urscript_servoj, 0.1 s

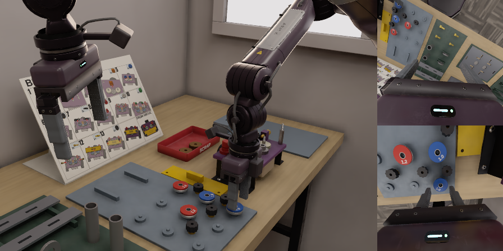R joints 93 16 -126 99 -55 -3 -8, 414 -62 44, 0 0 -100, -1 -100 0, 47. L joints 132 43 -137 90 -71 37 152, 523 287 304, -4 -14 -99, -36 92 -12, 110. Torso joints 845. Base. Camera 85 652 541, 51 -77 -38, -82 -57 3
servoj([1.6310, 0.2818, -2.1970, 1.7366, -0.9584, -0.0459, -0.1393]) # right
rq_move(147) # right
servoj([2.3118, 0.7452, -2.3875, 1.5697, -1.2369, 0.6489, 2.6524]) # left
rq_move(0) # left
set_torso([0.845])
set_base([0.000, 0.000, 0.0000])

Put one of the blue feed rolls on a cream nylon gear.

servoj([1.6136, 0.2760, -2.2039, 1.7152, -0.9479, -0.0515, -0.1516]) # right
set_base([0.000, 0.000, 0.0002])
